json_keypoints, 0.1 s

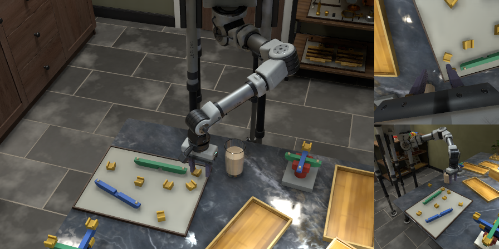R 768 -104 119, 0 0 -100, -37 -93 0, 46. Base. Camera 1881 -45 1358, -73 -6 -68, -5 100 -4
{"arm": {"points": [768.1, -104.2, 239.3, 780.4, -73.4, 119.3, 755.8, -134.8, 119.3]}, "base": [0.0, 0.0, 0.000]}

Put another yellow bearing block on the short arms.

{"arm": {"points": [758.0, -158.9, 230.4, 770.7, -128.4, 110.4, 745.8, -189.6, 110.4]}, "base": [-0.1, 0.1, 0.000]}
